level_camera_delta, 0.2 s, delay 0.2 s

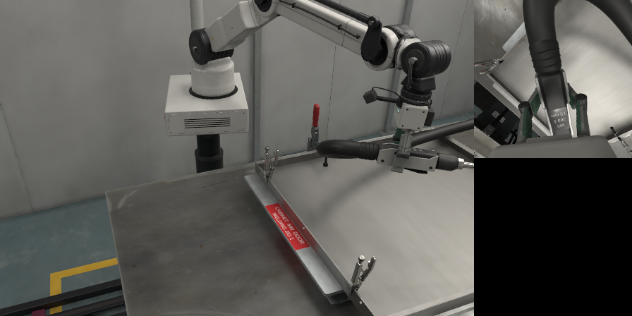R 368 548 904, -9 100 -3, 19 4 98, 42. Base. Camera 840, -1 51 86, 100 1 0

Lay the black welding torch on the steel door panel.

R508546500501494495490 B500500500
